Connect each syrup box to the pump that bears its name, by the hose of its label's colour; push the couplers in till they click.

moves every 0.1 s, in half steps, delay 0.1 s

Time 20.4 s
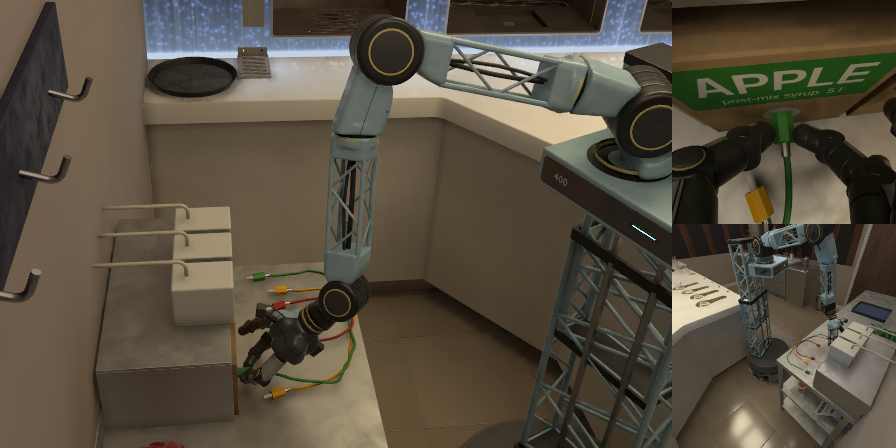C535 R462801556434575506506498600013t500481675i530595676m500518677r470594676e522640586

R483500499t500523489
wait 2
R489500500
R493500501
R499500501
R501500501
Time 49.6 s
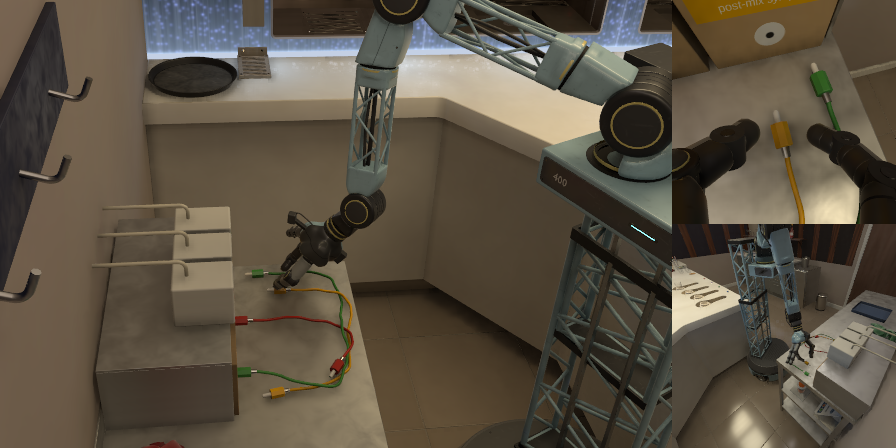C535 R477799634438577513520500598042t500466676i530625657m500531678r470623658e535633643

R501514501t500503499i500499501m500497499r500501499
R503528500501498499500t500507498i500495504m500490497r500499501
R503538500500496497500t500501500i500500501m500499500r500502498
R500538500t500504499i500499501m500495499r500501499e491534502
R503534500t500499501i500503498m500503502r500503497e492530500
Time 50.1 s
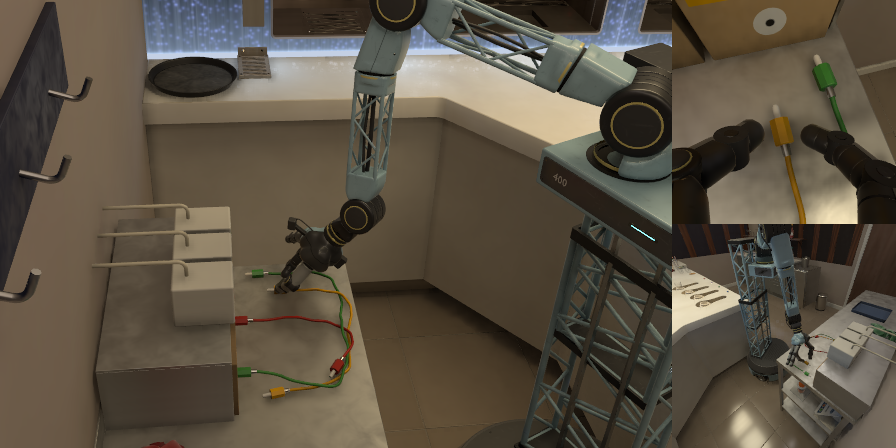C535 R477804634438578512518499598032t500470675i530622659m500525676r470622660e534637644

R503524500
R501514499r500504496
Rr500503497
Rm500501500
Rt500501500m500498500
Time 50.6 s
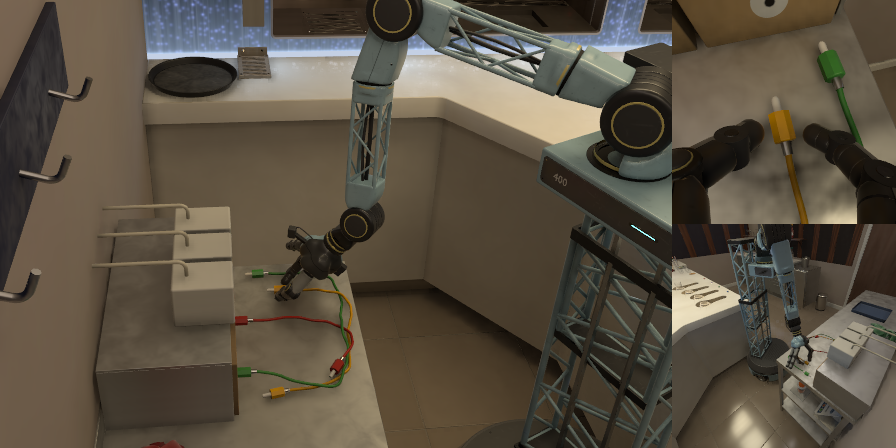C535 R477809634438578512518499598035t500470676i530625657m500528678r470622660e533642644

Rt500504500m500494500
hold
Rt500505500m500494500
Rt500505500m500494500
Rt500505500m500494500
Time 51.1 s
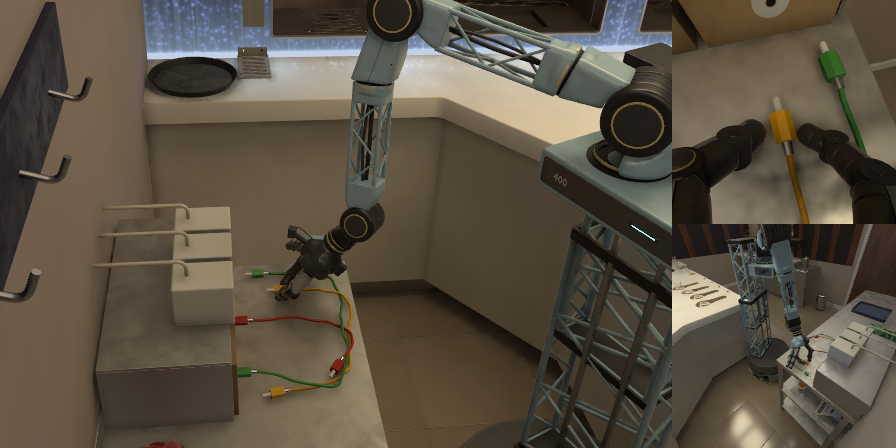C535 R477809634438578512518500598026t500472676i530625657m500521678r470622660e533642644

Rt500505500m500494500
Rt500505500m500494500
Rt500501500m500498500
Rt500510496i500498502m500485493r500501499
Rt500519492i500494505m500472485r500498502
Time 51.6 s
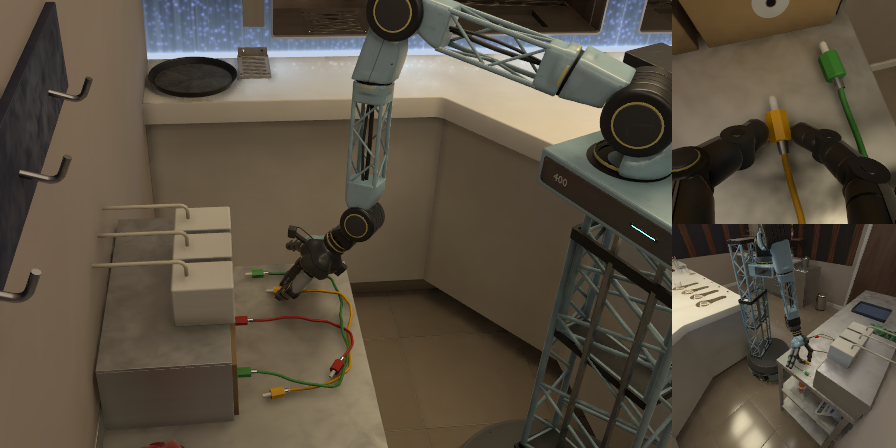C535 R477809634438578511518500598018t500474676i530625657m500516679r470622660e533642644

Rt500527488i500492507m500464479r500494505
Ri500493506m500466481r500491507
Ri500492506m500466481r500490508
Ri500491506
Ri500493505
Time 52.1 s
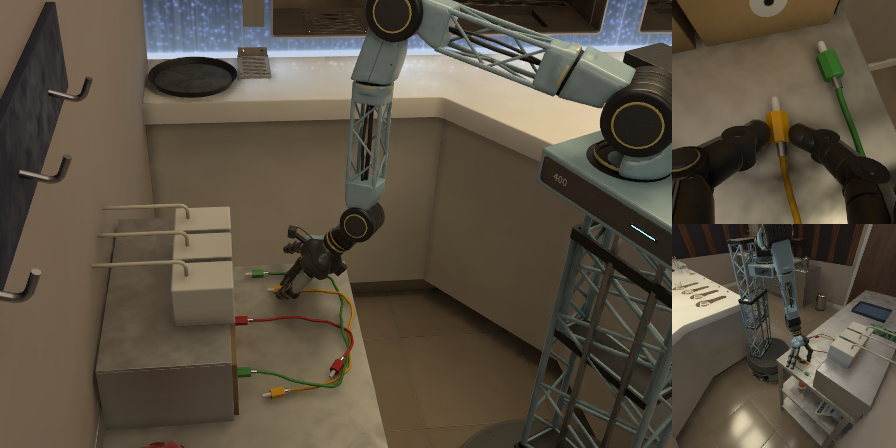C535 R477809634439578512518498598014t500476675i530612667m500513677r470618663e533642643

Ri500492505r500490507
Ri500492505
R499494499i500495503
R499476499i500496502
R490454501497496503500r500492505
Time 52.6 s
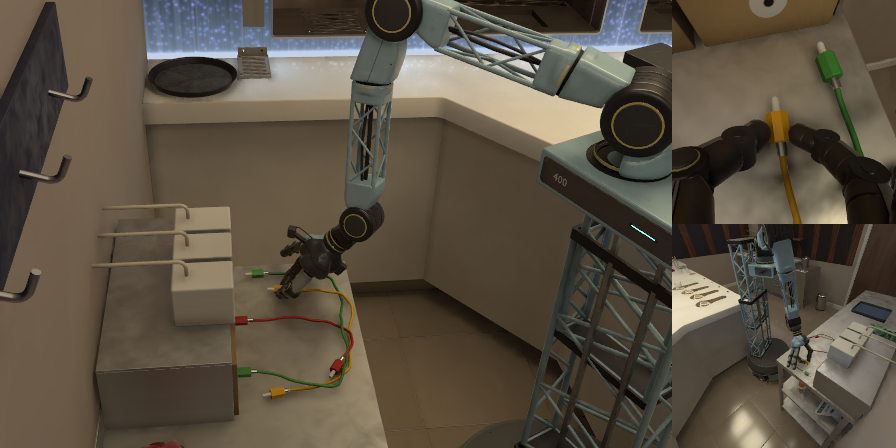C535 R477808634439578513518498598014t500476675i530603673m500513677r470613667e533641642

R477438508498492504500t500523491i500497501m500469484r500492505
R458448514500488503500t500519493i500496502m500474488r500492505
R440476514500488503500t500514495i500495502m500481492r500492505
R437504514500490503500t500511496i500495502m500485494
R446516509r500498501
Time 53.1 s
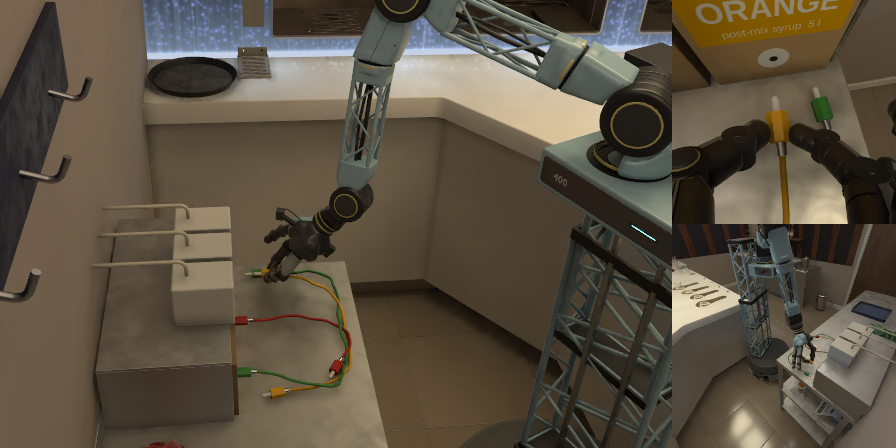C535 R468798636436577508511499599015t500476675i530597676m500514677r470601674e536633645

R464516503500496500500t500514495i500498501m500481492r500500499
Rt500517494i500499500m500477490
Rt500516494m500479490r500498500
Rt500512496i500499500m500485494r500495502
Rr500495502
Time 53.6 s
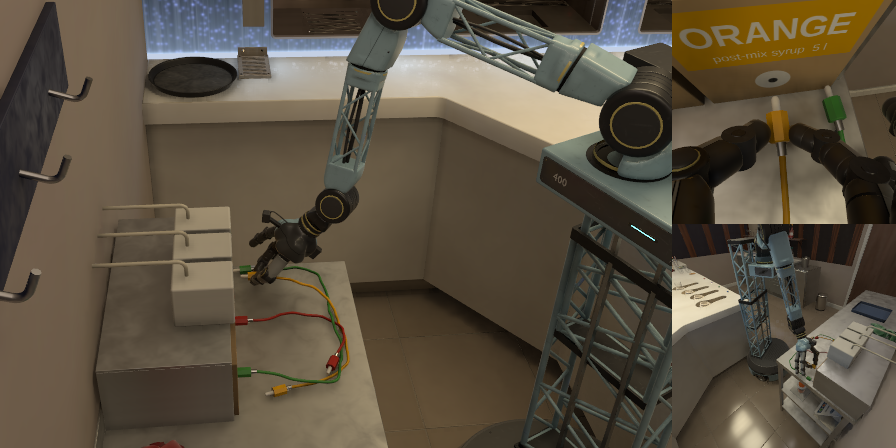C535 R462801637436577506508499600015t500476675i530594676m500514677r470597675e535637645

R500500500
Ri500501500
hold
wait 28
R494498500500498500500
R489498500500496500500
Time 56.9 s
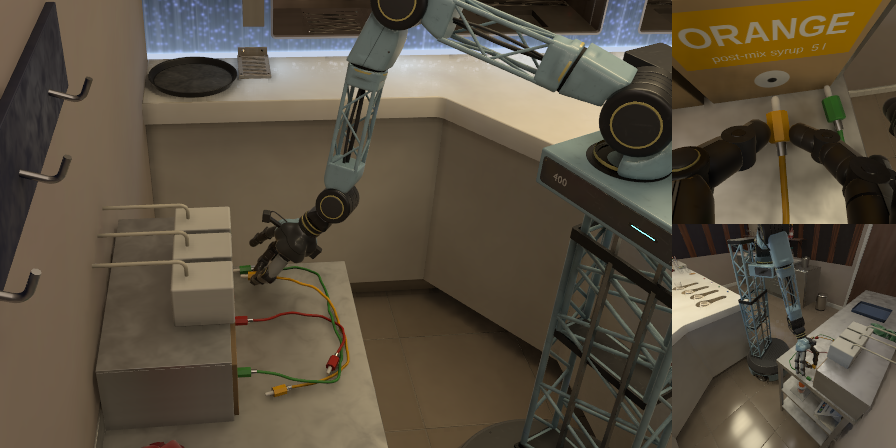C535 R462801637436577506508499600015t500476675i530594676m500514677r470594676e535637646

R483498499501496499500
R483500499501496499500
R485498498
R489500500
R487498498
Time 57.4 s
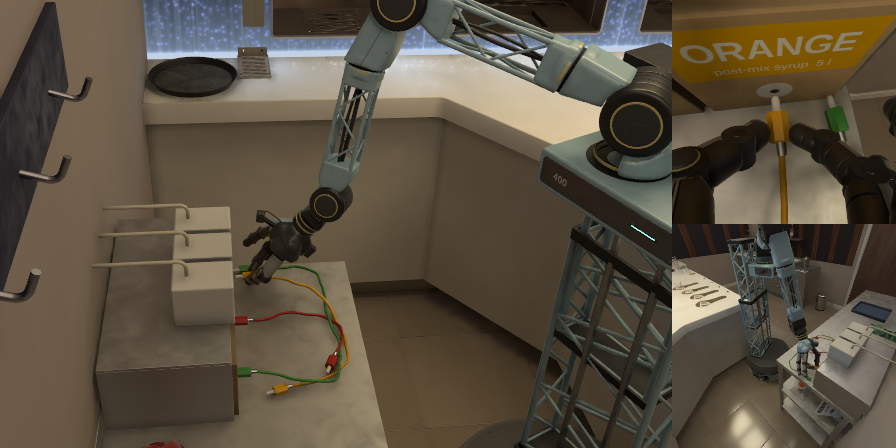C535 R458801637436577505505498600015t500476676i530594676m500514677r470594676e535637645

R489500497
R486500497
R486500497
R485498498t500514495m500483493r500501500
R482498498t500516494m500480491
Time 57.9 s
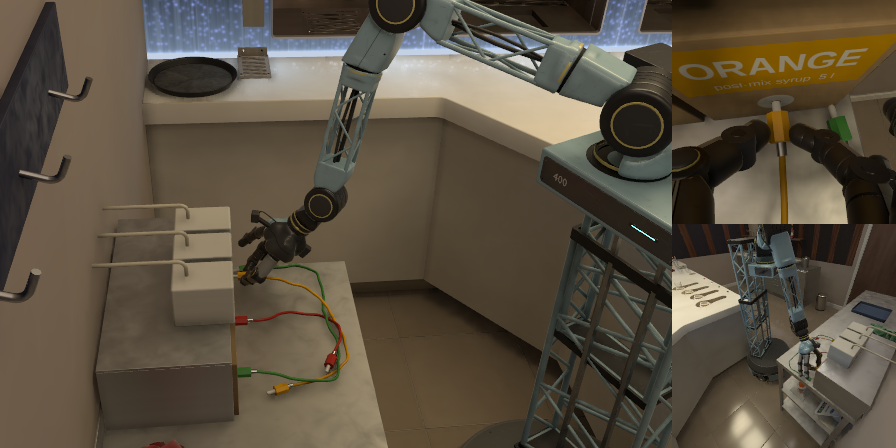C535 R456801637436577505505498600015t500476675i530594676m500514677r470594676e534638644

R479500498t500519493m500476489
R480500496t500521492m500473487
R478498496t500523490m500469484
R473498497t500525489m500465481
Rt500524489
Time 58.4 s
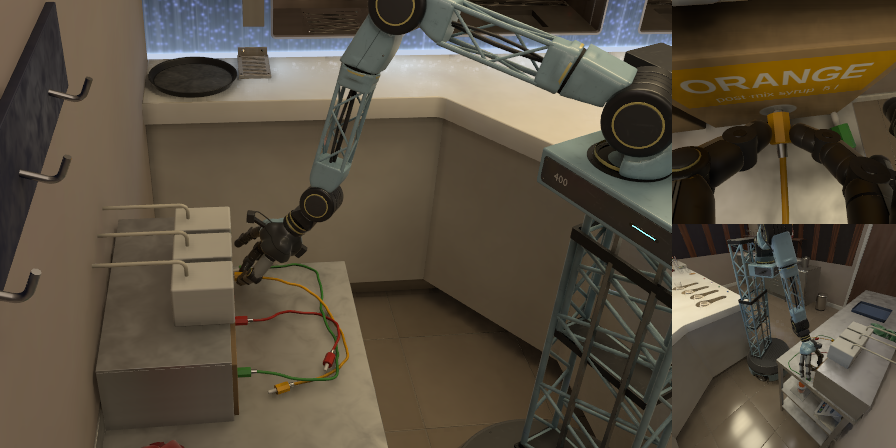C535 R453801636437577505505498600014t500477675i530594676m500514677r470595676e533639642

Rt500523490m500464480
Rr500499500
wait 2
R489500500
R493500501
R497500500499500501500
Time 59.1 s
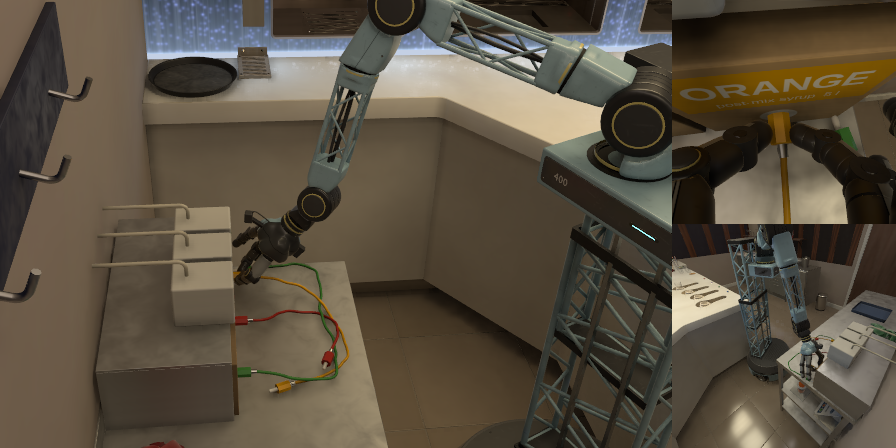C535 R452801636437577505505498600013t500478675i530594676m500514677r470594676e533639642

R501500501
hold
R501500499
Rt500519492i500499500m500471485r500499501
Rt500513495i500496501m500479490r500496502
Rt500510497i500497501m500483493r500497501
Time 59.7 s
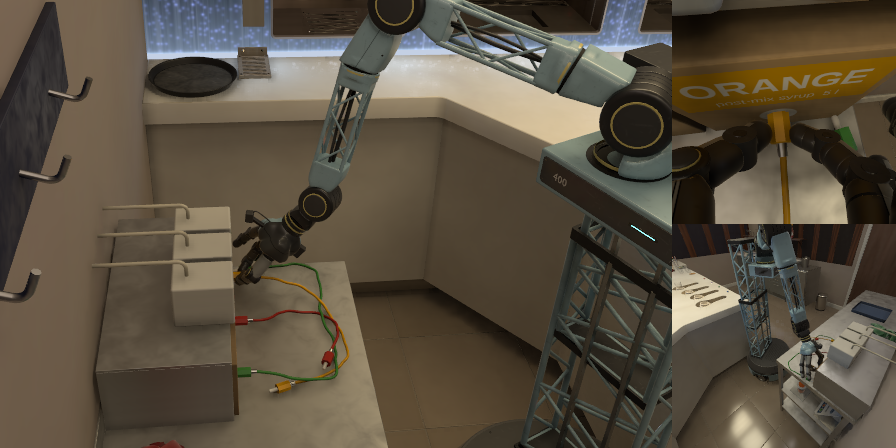C535 R453801636436577504505499600014t500477675i530593677m500514677r470594677e534639644

Rt500505499i500500501m500491497r500499500
Rt500501500i500502499m500499500r500503499
Rt500500499i500502499m500500499
Rt500500499m500500499
Rt500500499m500500499
Rt500499500
Rt500495500i500502499m500504500r500502499
Rt500490500i500515492m500513500r500516492
Rt500491501i500517491r500519489
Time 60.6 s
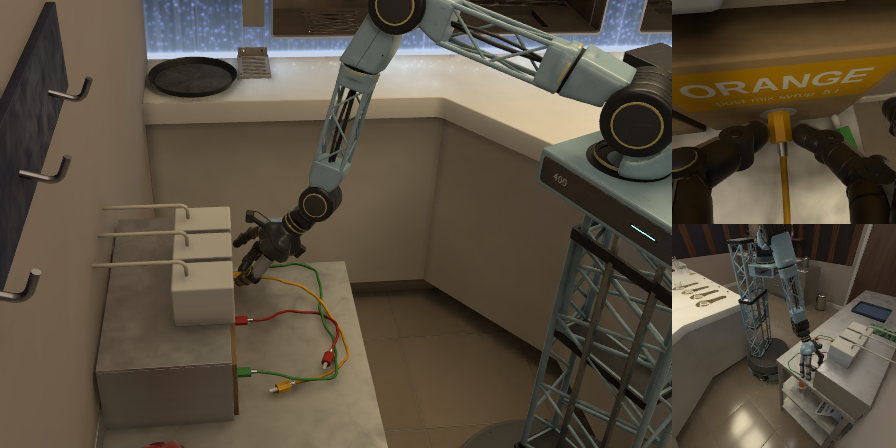C535 R453801636436577504505499600023t500473675i530595676m500519677r470596676e534639644

Rt500496501i500521487m500508501r500516490
Rt500500501i500517488m500502501r500513491
Rt500502500r500512491
Rt500503500i500507494m500499500
Ri500504497r500505496
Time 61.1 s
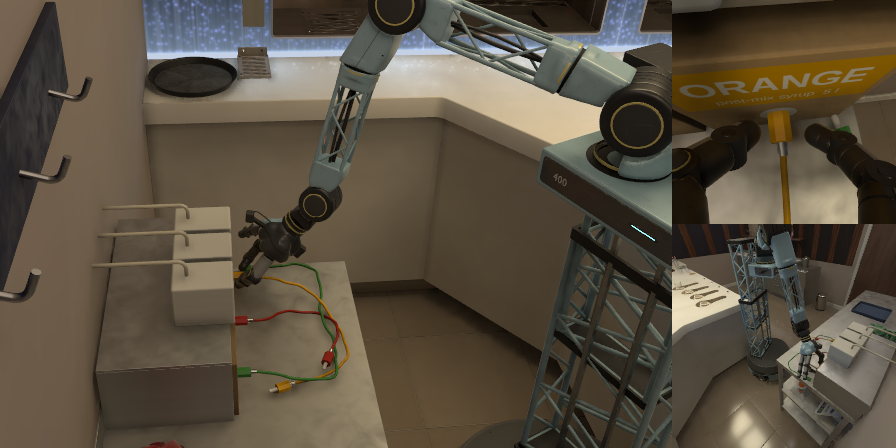C535 R453801636436577504505499600038t500467676i530620660m500529678r470620661e534639644

hold
hold
R513486499t500499500m500501500r500502498
R526470498t500497500m500503500
R544450495500494500500
R556442487500486500500
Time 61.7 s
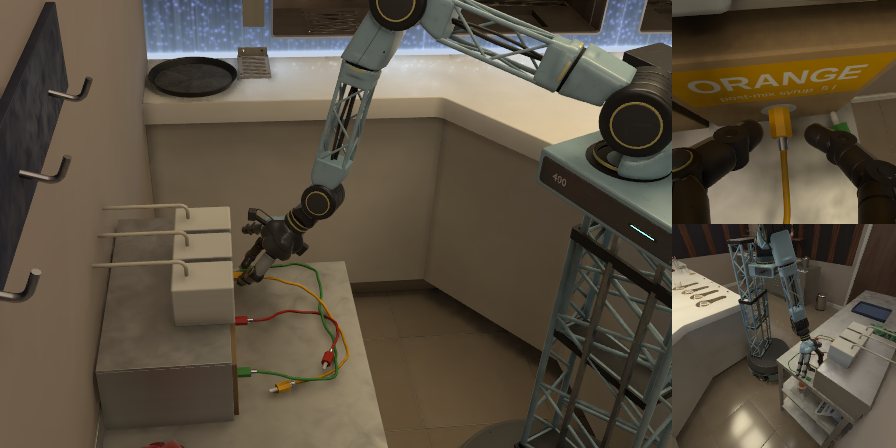C535 R455798636436577504505499600038t500468676i530625657m500530678r470623659e535636644

R566444472500474500500e540440534
R571456453499464499500
R571476432499460499500
R567496419499458499500
R562506411499456499500
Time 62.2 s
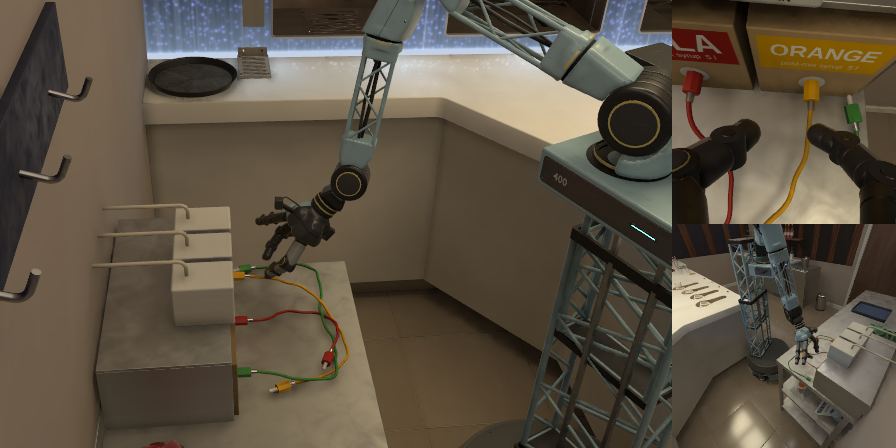C535 R471787627437577491483498599042t500466676i530625657m500532678r470623659e543623651

R560506409500456497500
R560504409500458497500
R559504408497458497500
R560506409497458497500
R560508412499456499500e496514501
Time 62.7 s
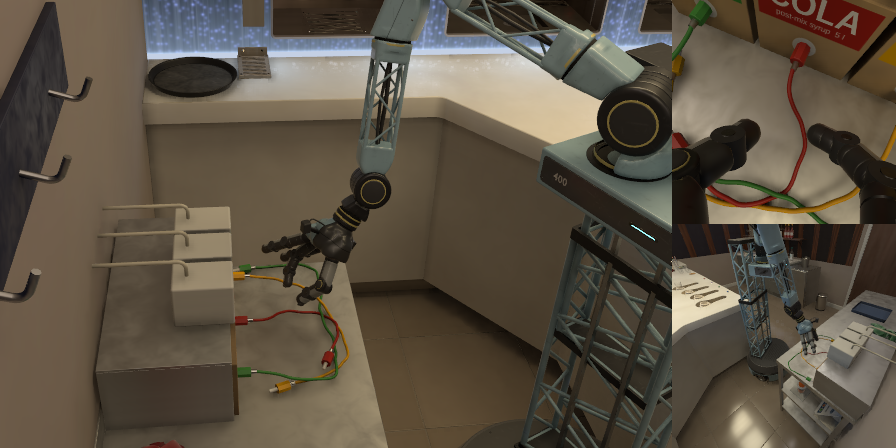C535 R486788604446579470449498586042t500466676i530624657m500532678r470623659e544624653

R559510410499458499500e490516495
R556516413500460497500
R547528430500464497500
R536540448499470499500
R520548468499482499500
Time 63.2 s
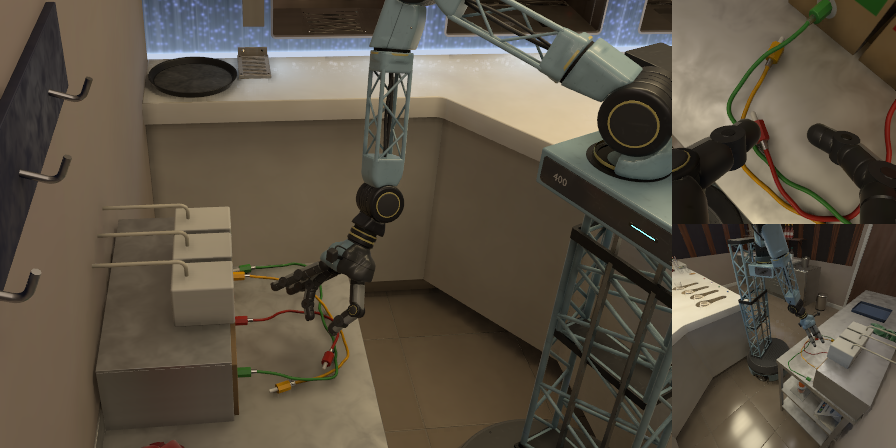C535 R500791582460579454423499564042t500466676i530624657m500532678r470623659e541628651

R511546485499492499500
R504530496
hold
hold
hold
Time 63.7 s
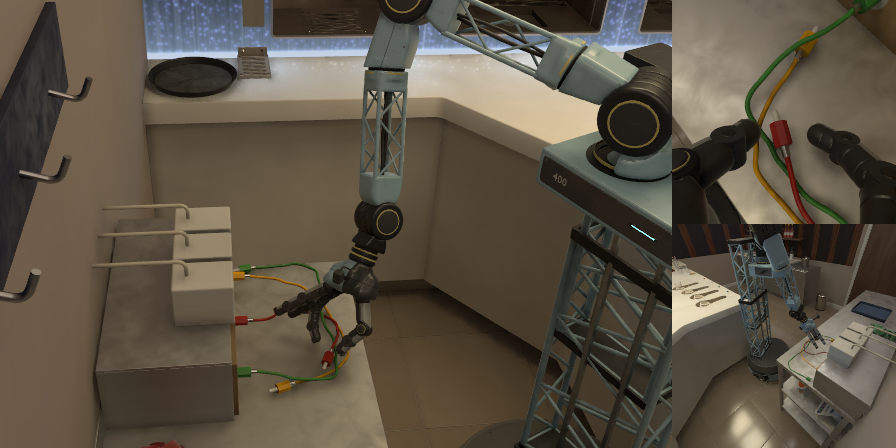C535 R503800578465579450418500557042t500466676i530624657m500532678r470623659e539638652

hold
R500510506500506500500
R501520510499512501500
R500526511499514501500
R497524511499514501500
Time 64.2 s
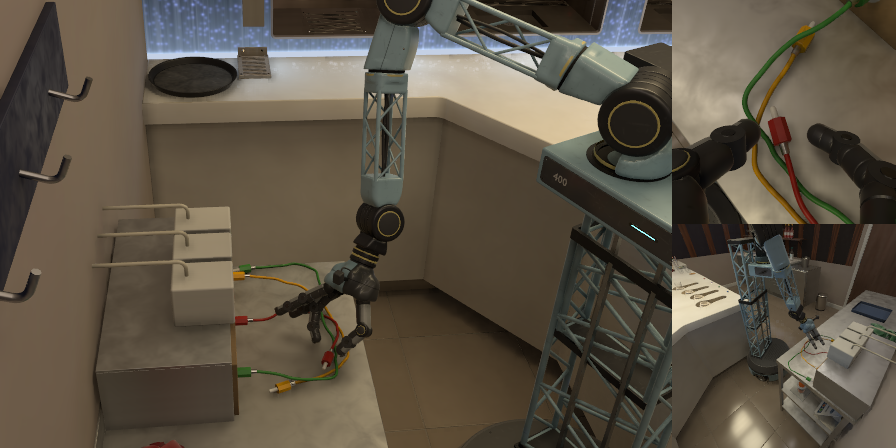C535 R503802579463579451420500560042t500466676i530624657m500532678r470623659e538639652

R491518511499512501500
R484514509500510500500
R477512510501506501500
R477512508
R480514508
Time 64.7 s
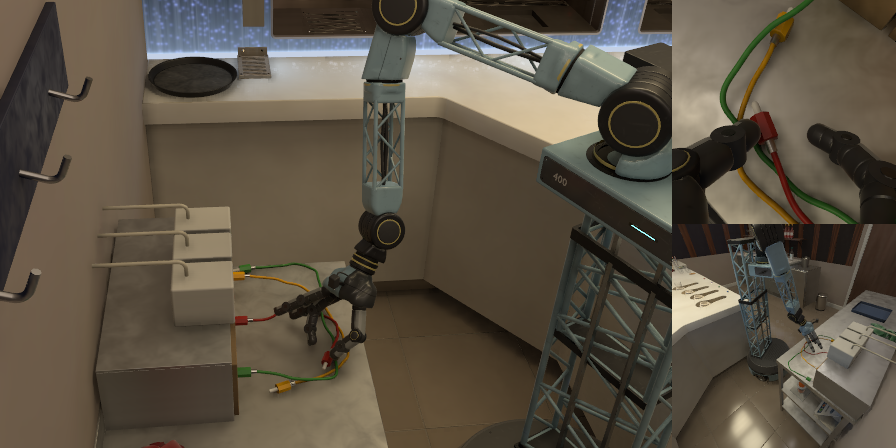C535 R500806582458578454426500567042t500466676i530624657m500532678r470623659e537643651

R483514505
R489510502
hold
hold
hold
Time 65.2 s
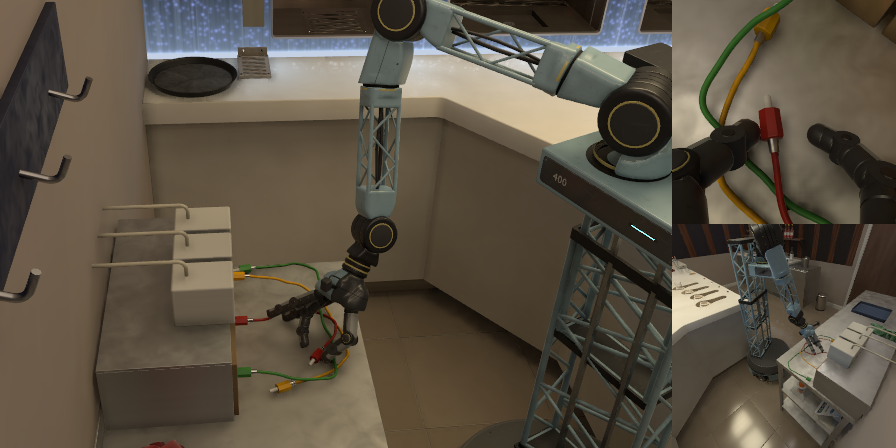C535 R497809583458578455426499567042t500466676i530624657m500532678r470623659e536646652

R505500493500508500500t500504500m500496500r500502498
R509502489500516500500t500505499i500499500m500492498r500501499
R509502486500514500500t500501500i500500499m500498500r500502498
R509502489500508500500t500502500i500501499m500497500
Rt500501500m500501500r500504497
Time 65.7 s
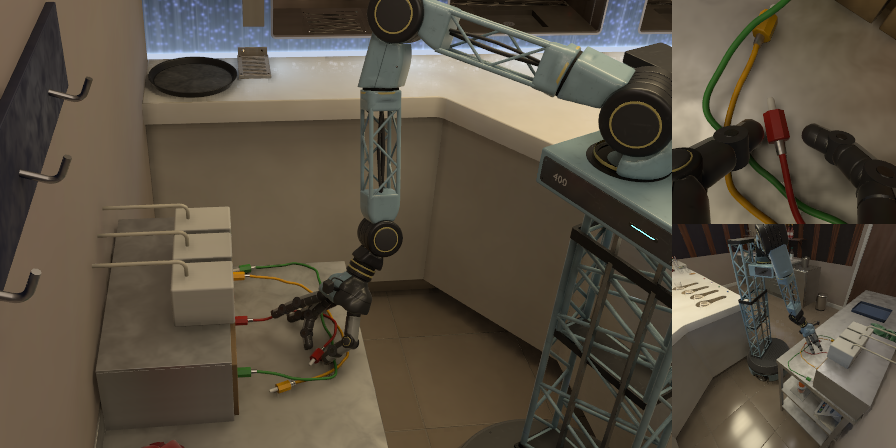C535 R498809581455578458431500573034t500469676i530623658m500526677r470622660e534646647

hold
Rm500501500r500502498
Rt500501500m500499500
Rt500504500m500496500
hold
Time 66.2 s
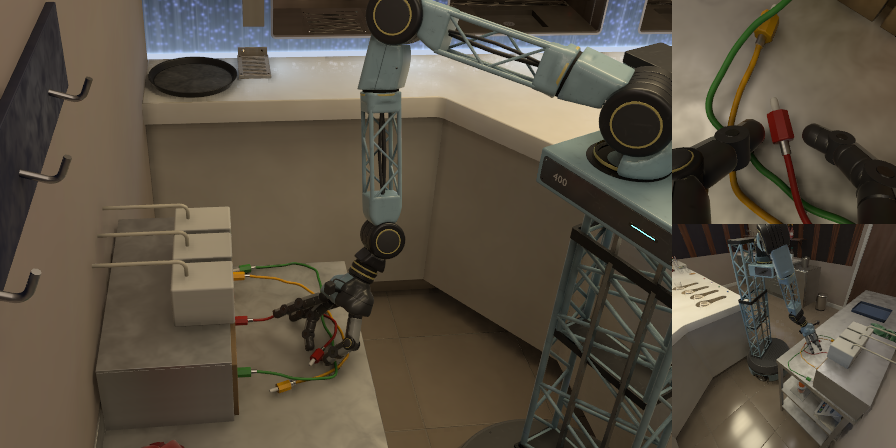C535 R498809581454578458432500573033t500471676i530625657m500527678r470625657e534646646

Rt500504500m500496500
Rt500504500m500496500
Rt500504500m500496500
Rt500504500m500496500
Rt500504500m500496500
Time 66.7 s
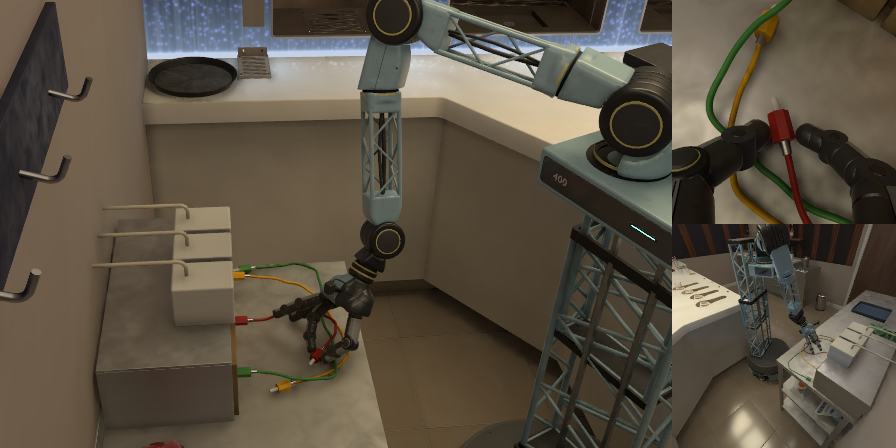C535 R498809581454578458432500573021t500476676i530625657m500520678r470625657e534646646

Rt500499500m500501500
Rt500508497i500497503m500487495r500496503
Rt500518493i500493506m500473488r500493506
Rt500521491i500493506m500470485r500493506
Rt500515494i500492506m500479491r500492506
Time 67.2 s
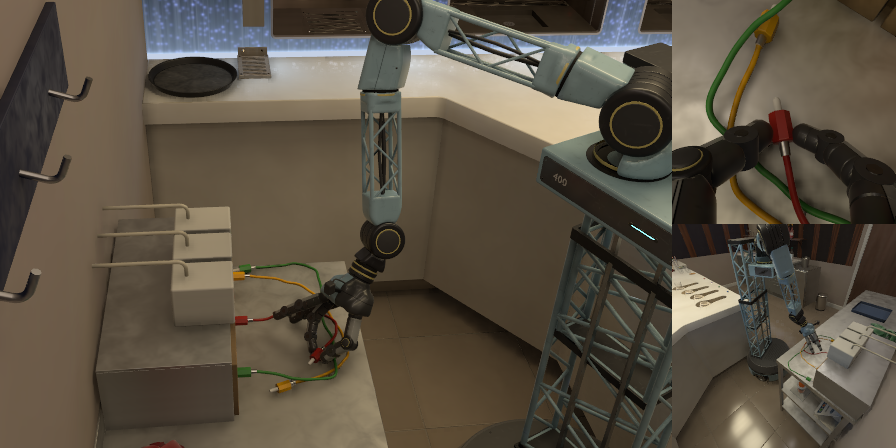C535 R498809581454578458432499573015t500479675i530619662m500517677r470621660e534646646

Ri500492506r500492506
Rt500517493i500492506m500476489r500492506
Rt500520491i500492505m500472486r500492506
Rt500522490i500492505m500469484
Rt500523489i500492505m500467483r500492506
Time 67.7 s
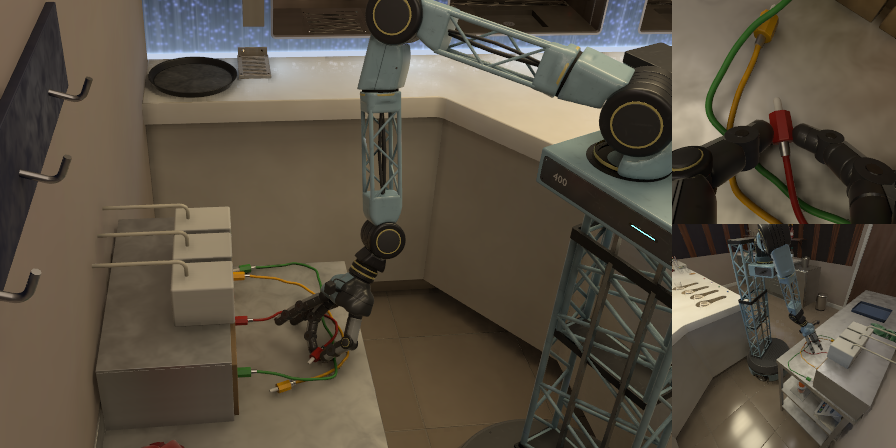C535 R498809581454578459432498573014t500479675i530608670m500517676r470616664e533645645

R500494497i500492505
R500476497i500494503r500492505
R500454497497506500500i500497501r500492505
R496434498496520501500t500522490i500498501m500469484r500492505
R489422494497532503500t500517493i500496501m500476489r500492505e503428462
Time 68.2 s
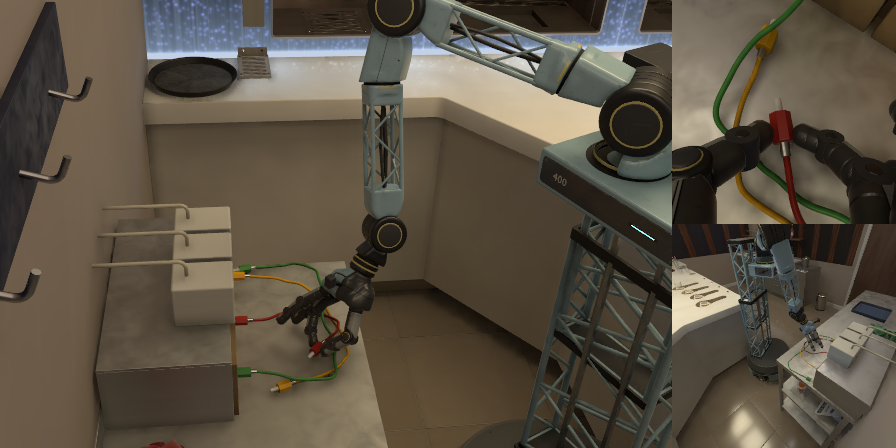C535 R498803580452578460434499575014t500479675i530599675m500517676r470607670e534641645

R482422489497538503500t500514494i500496502m500479491r500492505e498428445
R474424486496540504500t500517493i500497501m500475489r500495502e498432442
R468428486497542506500t500519492m500472487r500498501e498438439
R464430484497542506500t500522490m500469484r500499500e499440431
R461432481500542506500t500523490m500467483r500498501e499442425
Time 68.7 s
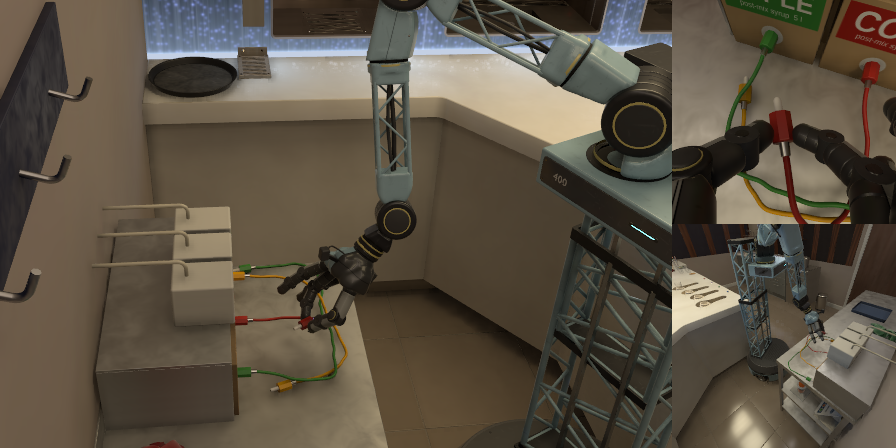C535 R492784578439575475463501593014t500479675i530595676m500517677r470599675e534624634

R457432480500542506500e502444422
R455434481500542506500r500498501
R451438480500540506500
R446448479500538506500
R441462481501532504500
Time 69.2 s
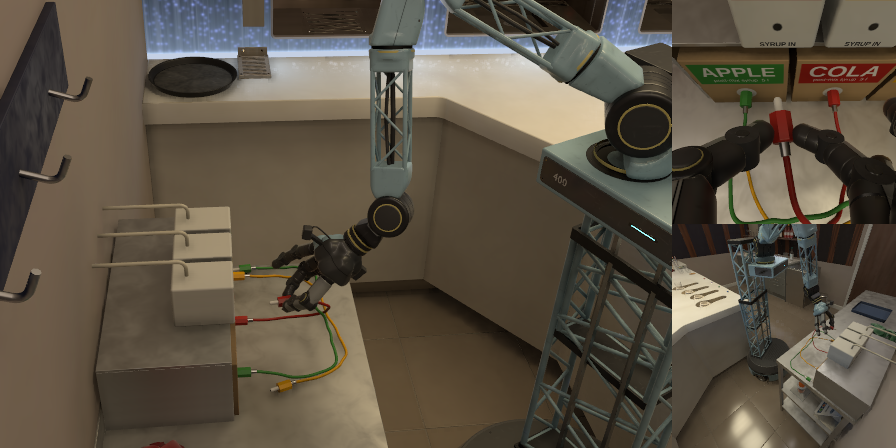C535 R481768574431572497497501600014t500479675i530595676m500517676r470596676e535610617

R441478486
R454492491501506501500
R475498499501502501500
Rt500522490m500469484r500499500
R501500499t500516493i500498501m500476489r500498501
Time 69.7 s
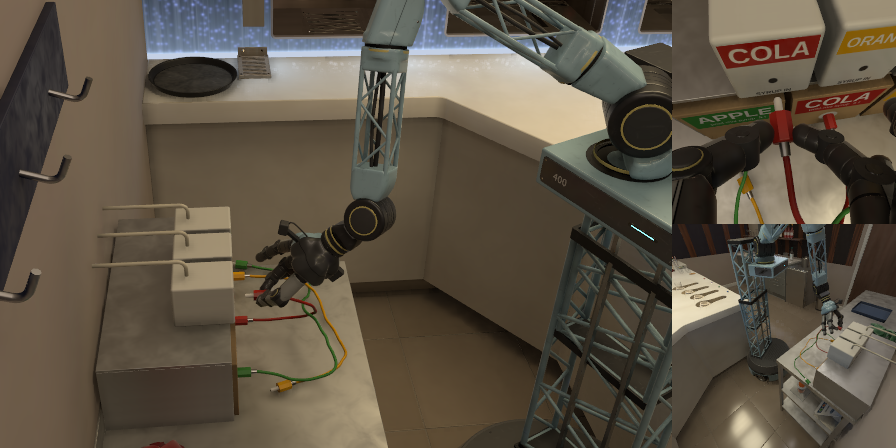C535 R470764573429571505509501600014t500479675i530595676m500517676r470596676e535607607

Rt500511496i500496502m500484494r500497501
Rt500509496i500498501m500487495
hold
Rt500510497i500502499m500486495r500501499
hold
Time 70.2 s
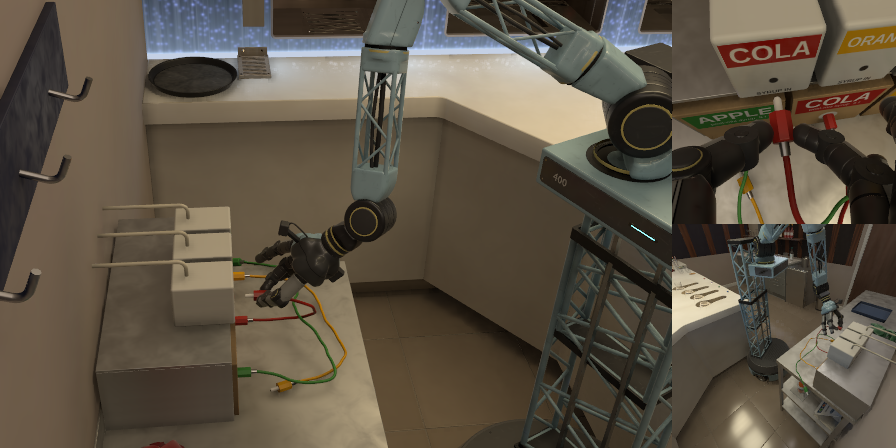C535 R470764572429570506509501600015t500479675i530592678m500517677r470592677e535607607

hold
hold
hold
hold
hold
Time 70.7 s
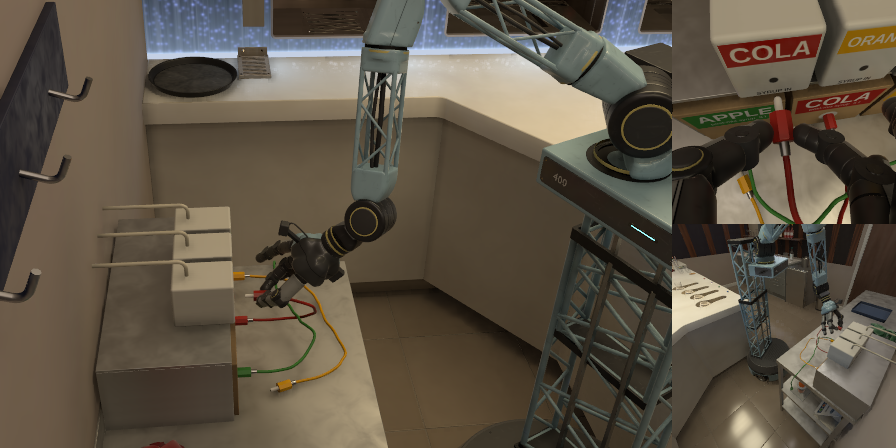C535 R470764572429570506509501600015t500479675i530594677m500518677r470594676e535607607

hold
hold
hold
hold
hold
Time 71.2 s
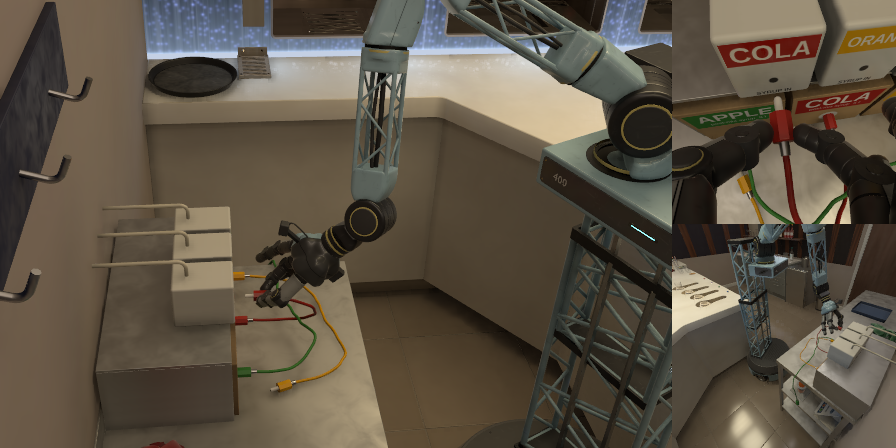C535 R470764572429570506509501600015t500479675i530594677m500518677r470594676e535607607

hold
hold
hold
hold
hold
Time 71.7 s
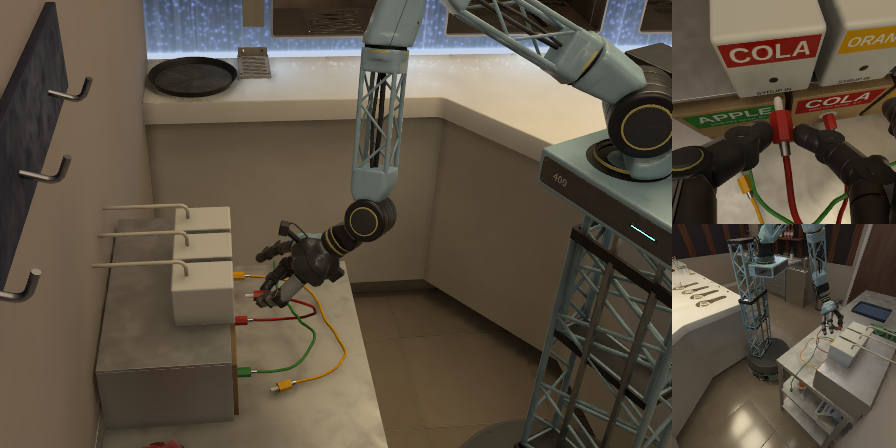C535 R470764572429570506509501600015t500479675i530594677m500518677r470594676e535607607

hold
hold
hold
hold
hold
